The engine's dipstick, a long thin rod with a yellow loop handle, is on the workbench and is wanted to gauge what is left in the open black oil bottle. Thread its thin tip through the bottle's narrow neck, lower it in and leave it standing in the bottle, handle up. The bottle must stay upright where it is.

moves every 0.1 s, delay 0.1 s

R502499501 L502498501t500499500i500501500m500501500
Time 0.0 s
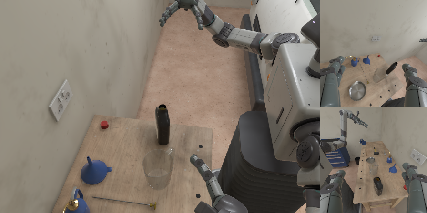C548 R520616462477539411403498524126t500425646i512574647m488574647e585670530 L504610296439544566562475574126t500575645i512426647m488426647e588668257

L501505503499500500500t500494500i500506500m500506500
L500514506498499500500t500488500i500512500m500512500
L498524508496498500500t500488500i500512500m500512500
L497528509495497500500t500490500i500511500m500511500
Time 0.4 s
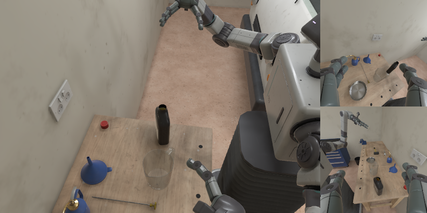C548 R520617462477539411403498524126t500425646i512574647m488574647e585670530 L504616297438545564561477576110t500564646i512437647m488437647e588672258

L497531510495497500500t500493500i500511500m500511500
L497534512495497500500t500495500i500511500m500511500
L497535512494497500500t500495500i500511500m500511500
L497536512494497500500t500494500i500511500m500511500
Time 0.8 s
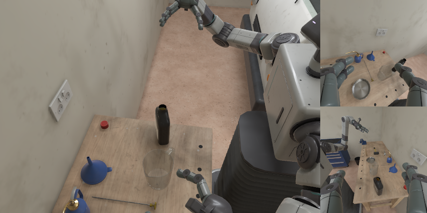C548 R520617462477539411403498524126t500425646i512574647m488574647e585670530 L502628301436549559558482579091t500557646i512449647m488449647e590680261

L496536512494497500500t500493500i500511500m500511500
R501499500 L496537512494496500500t500492500i500512500m500512500
L497536512494496500500t500491500i500512500m500512500
L497537512494497499500t500491500i500512500m500512500
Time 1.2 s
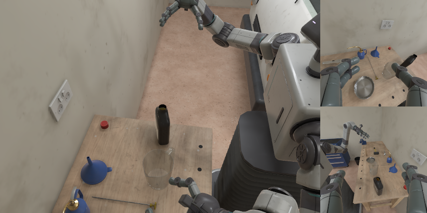C548 R520617462477539411403498524126t500425646i512574647m488574647e585670530 L500644306433554551554489584070t500549646i512462647m488462647e594690265

L496536512494497499500t500491500i500512500m500512500
L496537512494497500500t500491500i500512500m500512500
L496536512495497500500t500489500i500506500m500506500e518511505
L497536512495497500500t500488500i500504500m500504500
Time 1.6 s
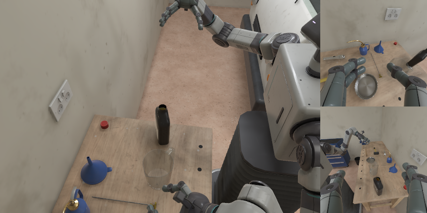C548 R520617462477539411403498524126t500425646i512574647m488574647e585670530 L497662311431558542550496587042t500536646i512477647m488477647e602698269

L497536512494496500500t500487500
L497537512494496500500t500496499i500505499m500505499
L497534509495497500500t500488496i500511497m500511497e502527524
L498532509495497500500t500497499i500501499m500501499e484552556
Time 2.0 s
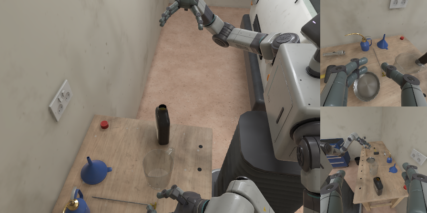C548 R520616462477539411403498524126t500425646i512574647m488574647e585670530 L496678315429562534545503589025t500524645i512482646m488482646e607704273

L497529511495497500500t500491498i500503499m500503499e478557571
L498530514495497500500t500502502i500495502m500495502e491539558
L499534514494497500500i500496501m500496501e508521535
L500535513494497500500
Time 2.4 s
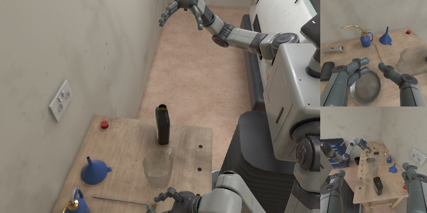C548 R520617462477539411403498524126t500425646i512574647m488574647e585670530 L494691320428564527542510590023t500521645i512481646m488481646e604722297

L501536512494497500500
L501537513494496500500
L502537514494496500500
L504535516495497500500
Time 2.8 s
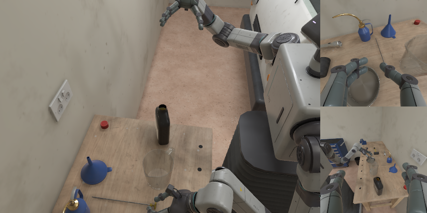C548 R520617462477539411403498524126t500425646i512574647m488574647e585670530 L494705325427565518538517591026t500522646i512479646m488479646e612723300

L508533517495497500500
L511529517495497500500
L513526517495497500500e520501510
L513520515496498500500
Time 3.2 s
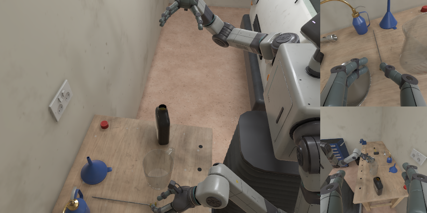C548 R520617462477539411403498524126t500425646i512574647m488574647e585670530 L498720333426567509533524591026t500522646i512479646m488479646e623725306

L512518513497498500500
L510515510497498500500
L507512508
L504507504499499500500
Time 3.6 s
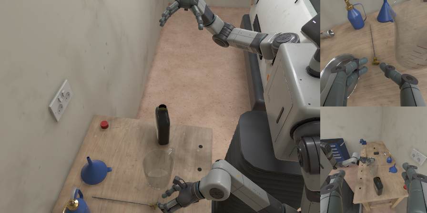C548 R520617462477539411403498524126t500425646i512574647m488574647e585670530 L502727337426567505531528591026t500522646i512479646m488479646e629725309

L502502501
L501499500500500500500
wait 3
L502498498
hold
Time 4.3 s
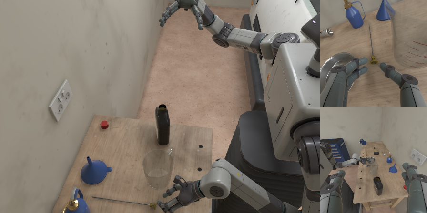C548 R520617462477539411403498524126t500425646i512574647m488574647e585670530 L502727338426567504531528591026t500522646i512479646m488479646e630725310

hold
hold
L491503500
L482507502
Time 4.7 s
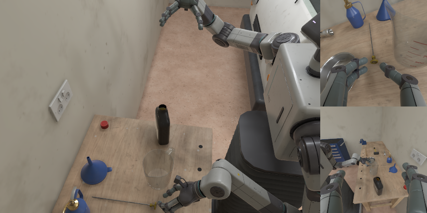C548 R520617462477539411403498524126t500425646i512574647m488574647e585670530 L503727337426567504531528591026t500522646i512479646m488479646e630725310

L476510503
L477513503e479504501
L484515501500500500500
L492516500
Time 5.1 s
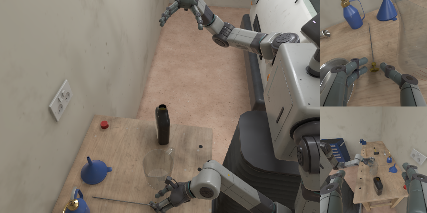C548 R520617462477539411403498524126t500425646i512574647m488574647e585670530 L494732339426567504531528591026t500522646i512479646m488479646e622727311

L498514500
L500511499
L501506499
hold
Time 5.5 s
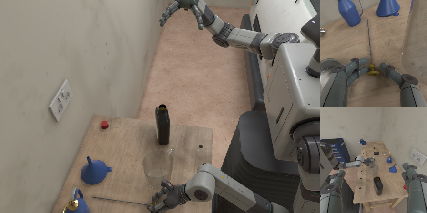C548 R520617462477539411403498524126t500425646i512574647m488574647e585670530 L491738339426567504531528591026t500522646i512479646m488479646e622727312

hold
hold
Lt500496500i500502500m500502500
Lt500494500i500505500m500505500
hold
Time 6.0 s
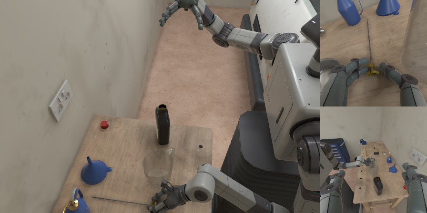C548 R520617462477539411403498524126t500425646i512574647m488574647e585670530 L491738339426567504531528591024t500521646i512480646m488480646e622727312

Lt500494500i500505500m500505500
Lt500494500i500505500m500505500
Lt500494500i500505500m500505500
Lt500494500i500505500m500505500
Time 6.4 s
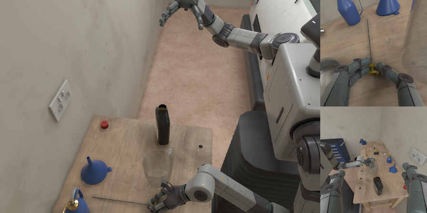C548 R520617462477539411403498524126t500425646i512574647m488574647e585670530 L491738339426567504531528591012t500514646i512485646m488485647e622727312

Lt500497500i500505500m500502500
Lt500500499i500505500m500500499
Li500505500m500500499
Li500505500
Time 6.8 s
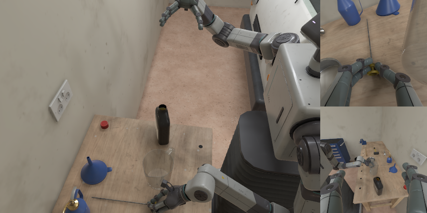C548 R520617462477539411403498524126t500425646i512574647m488574647e585670530 L491738339426567504531528591006t500511646i512491647m488486647e622727312

Lt500495498i500501499m500503499
Lt500490497i500504498m500507498
Lt500486494i500506496m500511496
Li500506497m500512496
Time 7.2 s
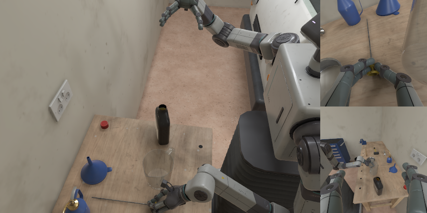C548 R520617462477539411403498524126t500425646i512574647m488574647e585670530 L491739339426567504531528591000t500508645i512496645m488486647e622727312

Lt500491496m500513495
hold
hold
L501490499
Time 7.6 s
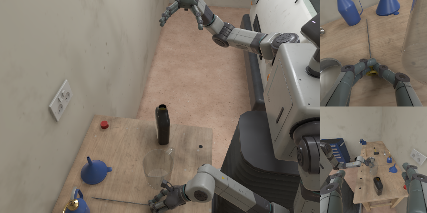C548 R520617462477539411403498524126t500425646i512574647m488574647e585670530 L491738339426567504531528591000t500507644i512498644m488486647e622727312

L501480498
L500469495500501500500
L500463493499501500500e481498491
L500454493498502500500e475497488
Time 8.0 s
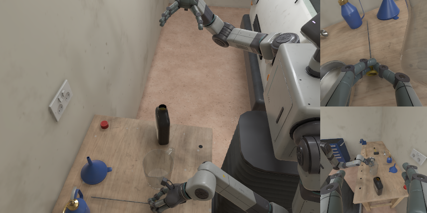C548 R520617462477539411403498524126t500425646i512574647m488574647e585670530 L491730338426567505532529590000t500507644i512498644m488486647e618727310

L499448494497503500500e468497488
L497446500495506500500e460496489
L495445506492508500500e451493489
L491447515490510500500e443488490
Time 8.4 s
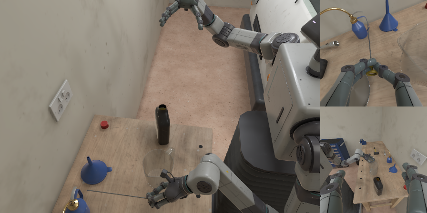C548 R520617462477539411403498524126t500425646i512574647m488574647e585670530 L491712337426567505536533588000t500507644i512498644m488486647e607726307

L488451521488512500500
L488456525487513500500
L491461526487514500500
L495465526487514501500
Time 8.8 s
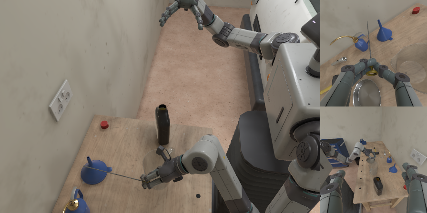C548 R520617462477539411403498524126t500425646i512574647m488574647e585670530 L485690346427568505550548572000t500507644i512498644m488486647e579718304

L499467526487514501500
L501471524487514500500
L502472523487514500500
L504472523487515500500
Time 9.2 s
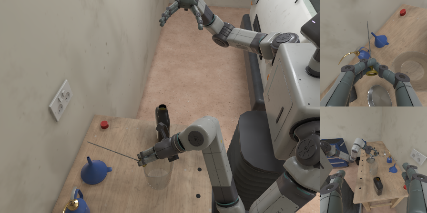C548 R520617462477539411403498524126t500425646i512574647m488574647e585670530 L485678357428569507562560550000t500507644i512498644m488486647e563710306

L506472523487515500500
L507474522487514501500m500514495
L508474522487514501500e472469497
L509474521487514500500e471457483
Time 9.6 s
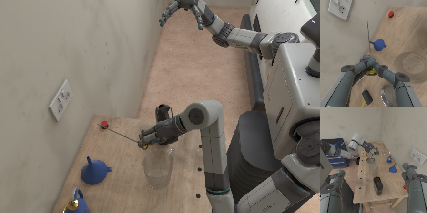C548 R520617462477539411403498524126t500425646i512574647m488574647e585670530 L486668365429570508569567527000t500507644i512498644m488487647e554703309

L509474519487514500500e473449478
L510475518488514500500e477450483
L510475518488515500500e480452489
L511475518487515500500e482454494
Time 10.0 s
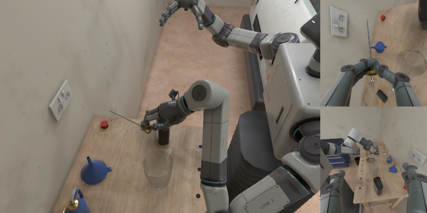C548 R520617462477539411403498524126t500425646i512574647m488574647e586670530 L490658374430571508571570499000t500507644i512498644m488487647e543684302

L511475518487514500500e484455498
L511476519487514500500e486457502
L510476518487514500500e488460505
L510476518487514500500e490462507
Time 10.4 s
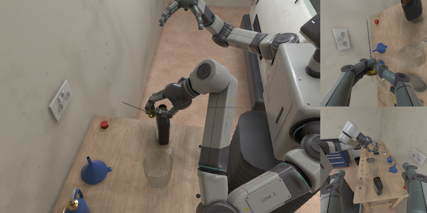C548 R520617462477539411403498524126t500425646i512574647m488574647e585670530 L494648383431572508567567468000t500507644i512498644m488487647e535661302

L510477517487515500500e492464508
L510478517487515500500e495460506
L510479517487515500500e498456504
L509478517487514501500e500455505
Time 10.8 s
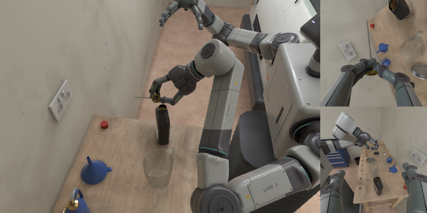C548 R520617462477539411403498524126t500425646i512574647m488574647e585670530 L498639391433574507558558443000t500507644i512498644m488487647e532644305

L509480517487514500500e503454504
L509482517487514500500e504456506
L508481516488514500500t500492497m500514494e507459505
L507483516488514500500e508462507
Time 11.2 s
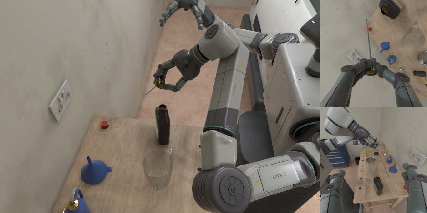C548 R520617462477539411403498524126t500425646i512574647m488574647e585670530 L501632397434574506546547425000t500507644i512498644m488487647e533629306

L507483516487514500500e510461508
L507486516487514500500t500493497i500502499m500513494e512462509
L506486516487515501500t500494498i500501500m500512495e514463510
L505488515487514501500t500493497i500502499e512469512
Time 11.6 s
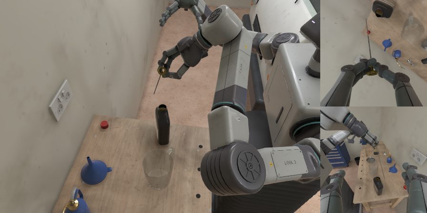C548 R520617462477539411403498524126t500425646i512574647m488574647e585670530 L504625405435576505526529408000t500508645i512498644m488487646e539609311

L505490515487514500500t500494497i500501499e506480516
L505490516487514500500t500497499i500498501m500508497
L504492516487514500500
L504493515487514501500
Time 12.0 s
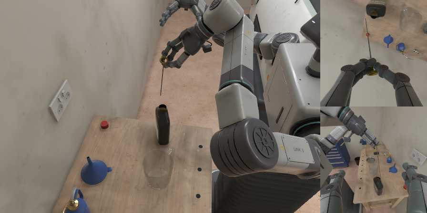C548 R520617462477539411403498524126t500425646i512574647m488574647e585670530 L505622412435576504509513401000t500508645i512498644m488487646e541603316

L504495515488514501500
L504496513489512501500e504489515
L504497512490511500500e509483513
L503497510491509500500e507487511
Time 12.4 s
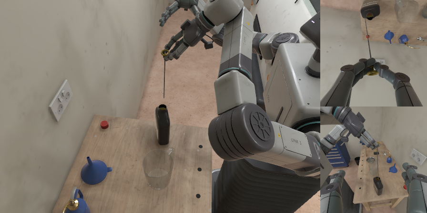C548 R520617462477539411403498524126t500425646i512574647m488574647e585670530 L506621418435576503490495401000t500509646i512496645m488488646e541599323

L502498507493507500500e502495510
L502499503496504500500
L501499500
R501498498
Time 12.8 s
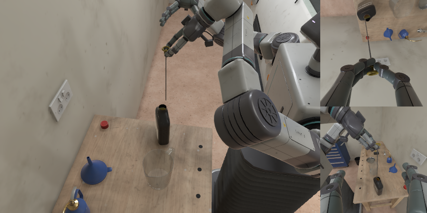C548 R520617463477539411403498524126t500425646i512574647m488574647e585670530 L507620422435576501479484403000t500509646i512496645m488488646e544595327

hold
hold
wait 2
L502498498
hold
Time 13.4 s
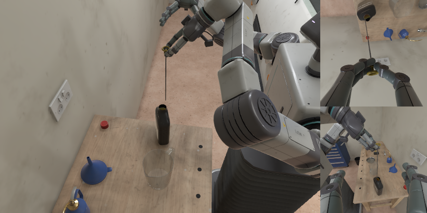C548 R520617462477539411403498524126t500425646i512574647m488574647e585670530 L507620422435576501480484403000t500509646i512496645m488488646e544595327

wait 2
L498500498499502501500
L495502497498503501500
L494505497498503501500
L496507498499502501500
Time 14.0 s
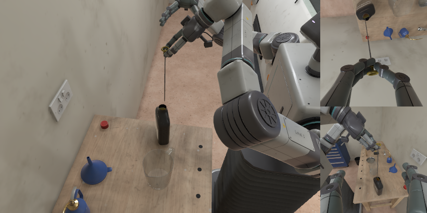C548 R520617462477539411403498524126t500425646i512574647m488574647e585670530 L506621422435576502478483404000t500509646i512496645m488488646e543596326

L498511498
L500514498
L501516498
L502516499
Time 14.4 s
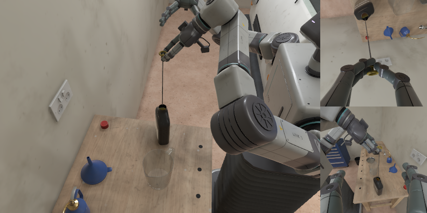C548 R520617462477539411403498524126t500425646i512574647m488574647e585670530 L504626422434575502476482405000t500509646i512496645m488488646e541599325

L502520499
L501524499
L501529498e495509499
L501532498e495509499
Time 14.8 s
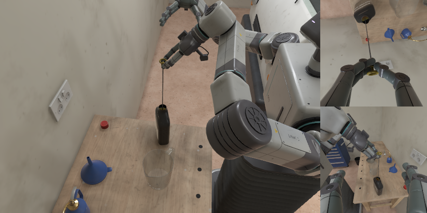C548 R520617462477539411403498524126t500425646i512574647m488574647e585670530 L504636422434575502476482405000t500509646i512496645m488488646e539602324

L500536498
L500540498
L500542498500501499500
L499541499
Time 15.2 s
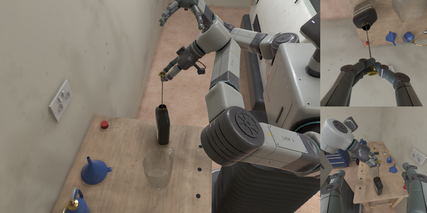C548 R520616462477539411403498524126t500425646i512574647m488574647e585670530 L504650422434575502476482405000t500509646i512496645m488488646e537607324

L498539498500500498500e493514501
L498536499
L499531499500500499500
L500527499
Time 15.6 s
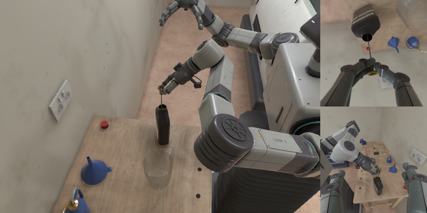C548 R520617462477539411403498524126t500425646i512574647m488574647e585670530 L503669422436577502475482405000t500509646i512496645m488488646e533614325

L499521498500500499500m500507498
L499519498
L499513498
L501509498
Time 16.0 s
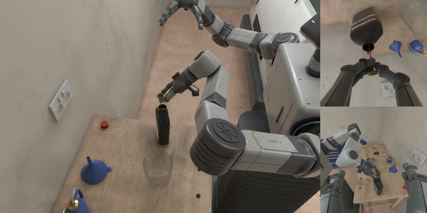C548 R520617462477539411403498524126t500425646i512574647m488574647e585670530 L502677422437578502475482405000t500509646i512496645m488488647e532618325

L501504498
hold
Lt500495497i500501499m500507497
Lt500493497i500502499m500508497
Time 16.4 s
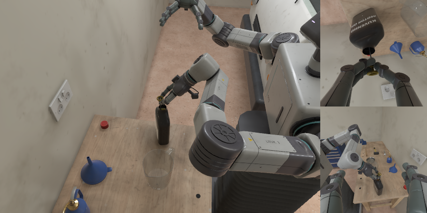C548 R520616462477539411403498524126t500425646i512574647m488574647e585670530 L502680422437577502475482405000t500509646i512496645m488488647e531619325

Lt500495498m500506498
Lt500498499i500500501m500502499
L501500499t500501500i500498500m500499500
Lt500502500i500497500m500498500
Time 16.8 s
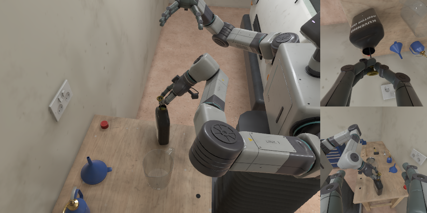C548 R520617462477539411403498524126t500425646i512574647m488574647e585670530 L502680421437577502475482405000t500509645i512497645m488488646e531619325

Lt500502500i500497500m500498500
Lt500502500i500496500m500497500
Lt500506500i500492501m500494500
Lt500512500i500486501m500489500
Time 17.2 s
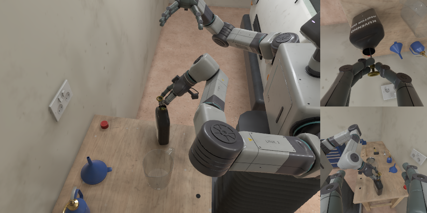C548 R520617462477539411403498524126t500425646i512574647m488574647e585670530 L502680422437578502475482405006t500512645i512493645m488485646e531619326

Lt500515500i500482501m500485500
Lt500517500i500480501m500483500
Lt500515500i500482501m500485500
Lm500492500
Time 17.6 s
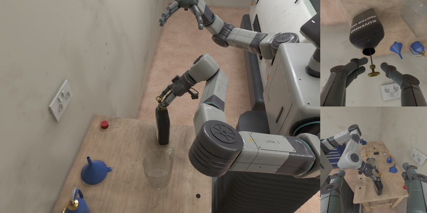C548 R520616462477539411403498524126t500425646i512574647m488574647e585670530 L502680422437578502475482405042t500530646i512473646m488468647e531619326

Lm500498500
hold
L502498498
L510494498
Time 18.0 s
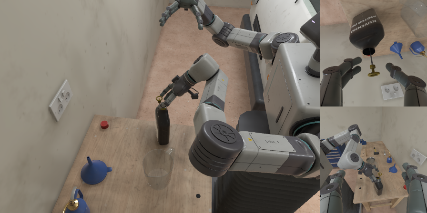C548 R520617462477539411403498524126t500425646i512574647m488574647e585670530 L502680422437578502475482405055t500537646i512465647m488464647e531619325

L520489498
L530483498e504488502
L535478499e505485503
L537473499e506483504
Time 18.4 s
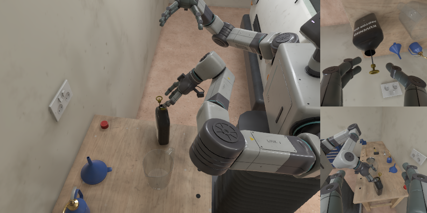C548 R520617462477539411403498524126t500425646i512574647m488574647e585670530 L511675421437577502475482405055t500537646i512465647m488464647e533615326

L538469498
L535468498
L531472498
L524477498
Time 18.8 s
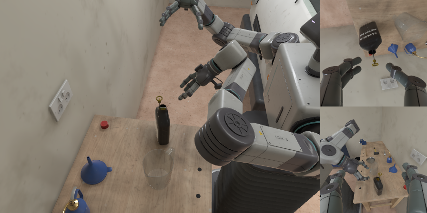C548 R520616462477539411403498524126t500425646i512574647m488574647e585670530 L526663421437577502475482405055t500537646i512465647m488464647e536608328

L519482498
L512489499
hold
L501498499
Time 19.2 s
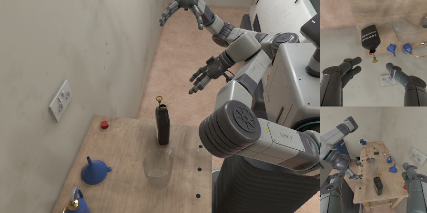C548 R520617462477539411403498524126t500425646i512574647m488574647e585670530 L532658420437577502475482405055t500537646i512465647m488464647e537605329

hold
hold
hold
hold
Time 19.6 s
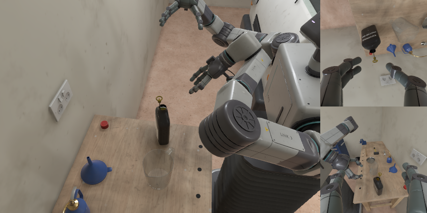C548 R520617462477539411403498524126t500425646i512574647m488574647e585670530 L532658421437578502475482405055t500537646i512465647m488464647e537605329

hold
hold
hold
hold
